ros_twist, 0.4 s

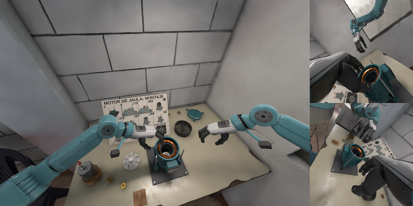R 386 -272 987, 0 -1 -100, 34 94 -1, 45, tips 15 17 124, 21 77 126, 4 77 125. L 379 -14 988, -6 -36 -93, -27 90 -33, 45, tips 15 -16 124, 21 -77 126, 4 -77 125. Base. Camera 135 -4 1430, 77 -3 -63, -4 -100 0

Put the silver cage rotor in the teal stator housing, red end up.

right_twist: {linear: {x: 0.000, y: 0.000, z: 0.000}, angular: {x: 0.00, y: 0.00, z: 0.00}}
right_gripper: {position: 0.045}
right_thumb: {thumb_x: 0.000, thumb_y: 0.000, thumb_z: 0.000}
right_index: {index_x: 0.000, index_y: 0.000, index_z: 0.000}
right_middle: {middle_x: 0.000, middle_y: 0.000, middle_z: 0.000}
left_twist: {linear: {x: -0.036, y: 0.215, z: 0.019}, angular: {x: 0.26, y: -0.07, z: -0.06}}
left_gripper: {position: 0.046}
left_thumb: {thumb_x: 0.000, thumb_y: 0.000, thumb_z: 0.000}
left_index: {index_x: 0.000, index_y: 0.000, index_z: 0.000}
left_middle: {middle_x: 0.000, middle_y: 0.000, middle_z: 0.000}
cmd_vel: {linear: {x: 0.000, y: 0.000}, angular: {z: 0.000}}
